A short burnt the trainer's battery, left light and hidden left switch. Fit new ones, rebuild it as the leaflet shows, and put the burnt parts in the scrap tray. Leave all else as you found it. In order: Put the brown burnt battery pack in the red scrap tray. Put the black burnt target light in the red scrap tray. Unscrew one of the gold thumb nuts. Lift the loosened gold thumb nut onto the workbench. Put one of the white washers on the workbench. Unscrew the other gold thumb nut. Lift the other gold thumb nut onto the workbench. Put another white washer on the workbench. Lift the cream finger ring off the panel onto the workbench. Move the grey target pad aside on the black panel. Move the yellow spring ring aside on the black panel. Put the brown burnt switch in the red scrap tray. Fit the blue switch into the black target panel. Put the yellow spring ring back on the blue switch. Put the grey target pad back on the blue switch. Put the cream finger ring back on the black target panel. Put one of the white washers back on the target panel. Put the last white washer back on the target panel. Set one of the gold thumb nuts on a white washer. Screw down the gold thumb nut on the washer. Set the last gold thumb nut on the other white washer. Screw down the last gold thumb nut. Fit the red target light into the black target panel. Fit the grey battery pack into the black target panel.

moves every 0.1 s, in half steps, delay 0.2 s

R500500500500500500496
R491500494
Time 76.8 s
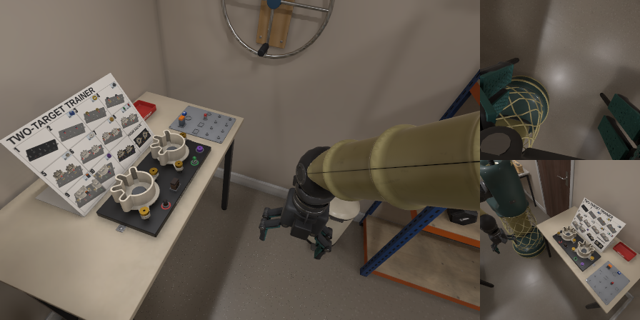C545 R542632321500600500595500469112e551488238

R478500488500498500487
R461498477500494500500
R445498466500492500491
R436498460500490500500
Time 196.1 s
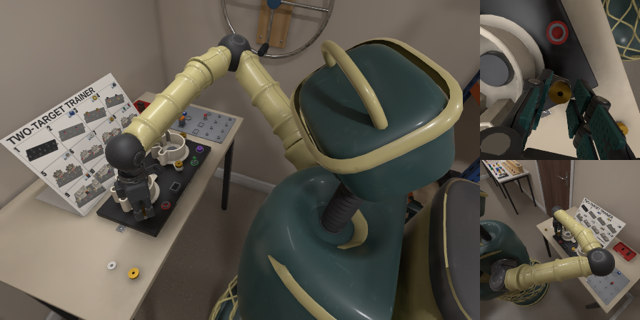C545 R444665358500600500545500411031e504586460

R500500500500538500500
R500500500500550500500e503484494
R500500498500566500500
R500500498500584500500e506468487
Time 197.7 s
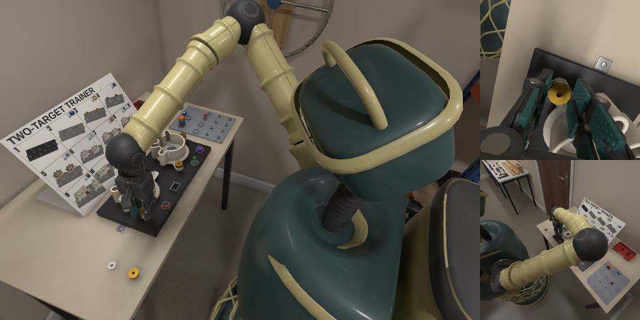C545 R444665358500600500406500535030e510558446

R500500500500598500500e513450451
R500498500500598500500
R500498500500598500500e512448443
R500498500500598500500
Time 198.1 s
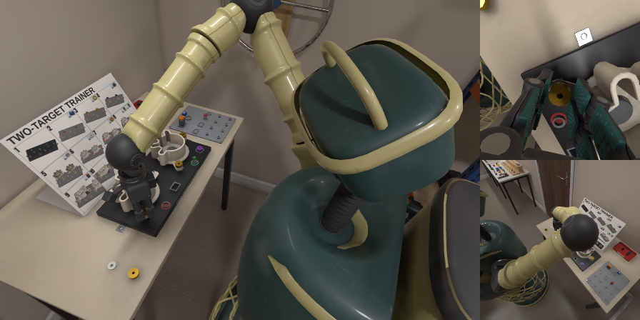C545 R444666358500600500456500590030e513546436

R500500500500596500500e512450433
R500498500500596500500
R500498500500598500500e511452425
R500498498500598500500
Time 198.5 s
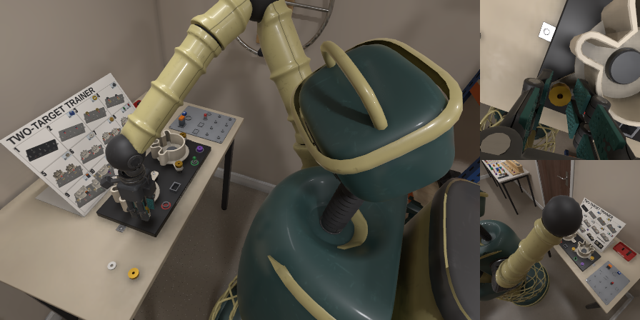C545 R444666358500600500529500596030e515535422

R500500498500598500500e511458417
R500500500500598500500
R500498500500598500500e510468412
R500498500500598500500
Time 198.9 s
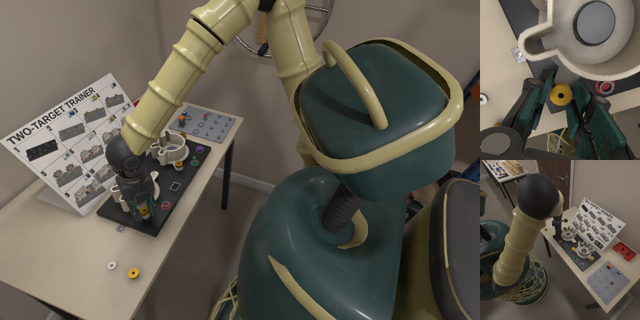C545 R444666358500600500587500549030e518524404

R500500500500596500500
R500500500500596498500e508482412
R500500500500598500500
R500500500500598500500e506490412
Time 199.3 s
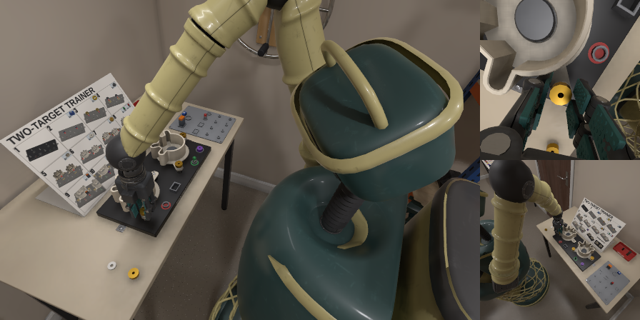C545 R444666358500600500597500475030e520518383

R500498500500588500500
R500500500500572500500e503498436
R502500500500548500500
R500500500500520500500
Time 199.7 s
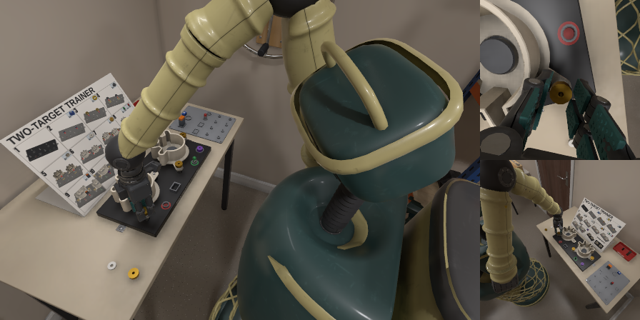C545 R444665358500600500558500418030e521516364

R500500500
hold
hold
R500500498500500500470
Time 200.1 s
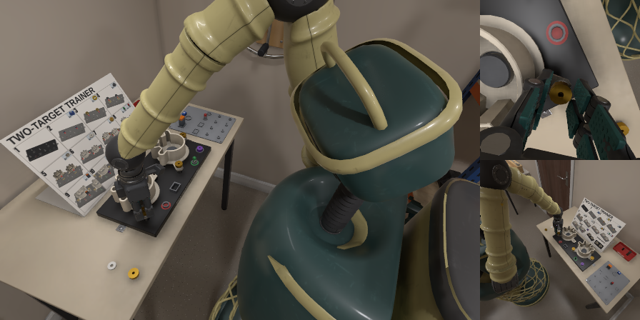C545 R444666358500600500544500410030e521516359

R500500500
hold
hold
R498498500500490500500
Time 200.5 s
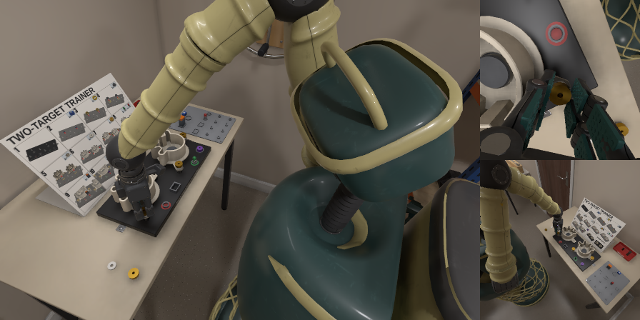C545 R444666358500600500544500410025e521516359

R498498500500476500500
R498496498500462500500e500498536
R500496498500450500500
R500496498500432500500
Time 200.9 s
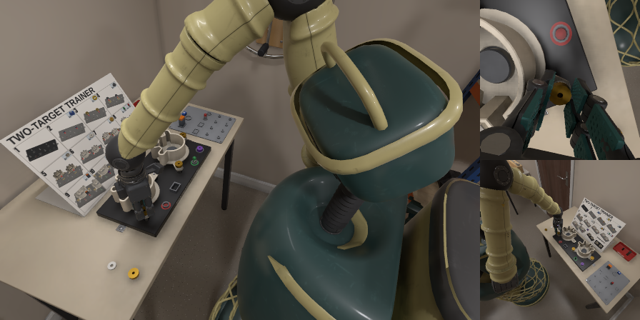C545 R444666358500600500555500417024e521516361

R500498500500414500500e497506585
R498498500498404500500
R498496500498402500500
R498498498498402500500e494522601
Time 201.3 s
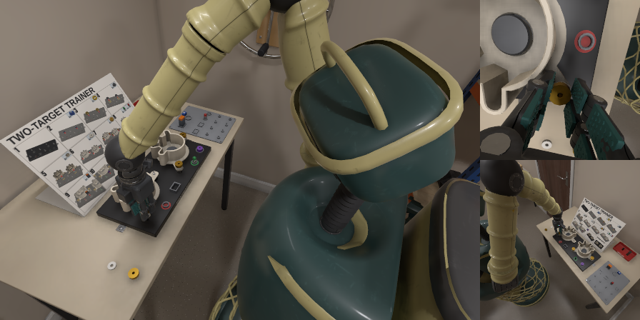C545 R444666358500600501591500459024e521516373

R500498498498402500500
R500498500498400500500e492534604
R500498498498400500500
R498498498498402498500e488544599
